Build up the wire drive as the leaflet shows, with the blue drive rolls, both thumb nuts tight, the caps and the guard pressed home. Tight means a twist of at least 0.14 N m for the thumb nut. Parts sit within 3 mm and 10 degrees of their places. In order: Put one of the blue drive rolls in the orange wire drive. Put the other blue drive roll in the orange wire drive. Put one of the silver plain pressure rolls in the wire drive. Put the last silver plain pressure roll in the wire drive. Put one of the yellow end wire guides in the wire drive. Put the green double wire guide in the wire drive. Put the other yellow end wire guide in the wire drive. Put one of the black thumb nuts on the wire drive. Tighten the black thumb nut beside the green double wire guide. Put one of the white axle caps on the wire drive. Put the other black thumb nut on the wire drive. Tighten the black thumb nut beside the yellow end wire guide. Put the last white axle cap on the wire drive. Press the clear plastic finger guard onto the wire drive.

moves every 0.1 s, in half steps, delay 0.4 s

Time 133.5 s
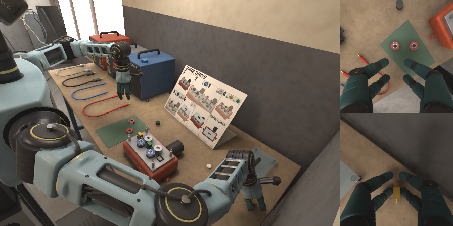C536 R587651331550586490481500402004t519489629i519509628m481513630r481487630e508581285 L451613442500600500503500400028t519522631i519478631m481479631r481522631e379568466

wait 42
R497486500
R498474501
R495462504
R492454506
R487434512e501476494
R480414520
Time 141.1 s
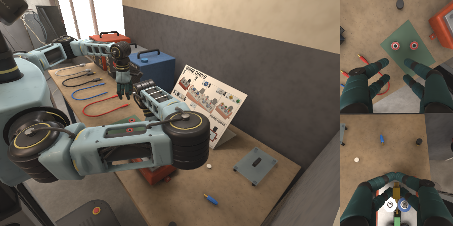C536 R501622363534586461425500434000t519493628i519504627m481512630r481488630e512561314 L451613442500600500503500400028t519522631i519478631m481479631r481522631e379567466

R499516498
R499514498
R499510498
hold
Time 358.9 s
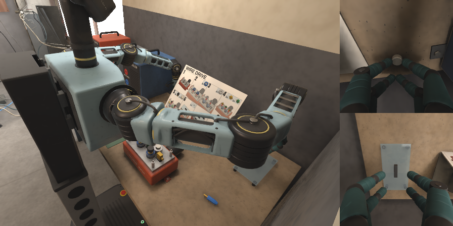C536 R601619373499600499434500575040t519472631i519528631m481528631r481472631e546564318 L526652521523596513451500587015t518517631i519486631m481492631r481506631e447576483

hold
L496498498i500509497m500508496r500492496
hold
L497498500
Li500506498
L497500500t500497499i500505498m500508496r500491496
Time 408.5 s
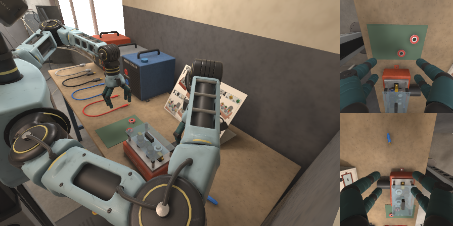C536 R524595348500600500425501434060t519462631i519538631m481538631r481462631e505562277 L446613427509599489575500566074t518545631i519455631m481454631r481545631e372550463

hold
hold
hold
hold
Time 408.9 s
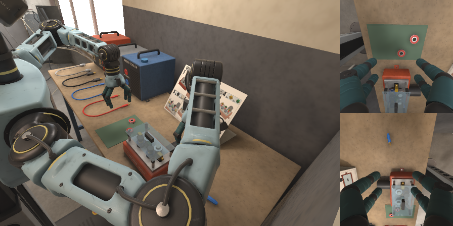C536 R524595348501600500425501434060t519462631i519538631m481538631r481462631e505562277 L446613427509599489575500566074t518545631i519455631m481454631r481545631e372550463

done
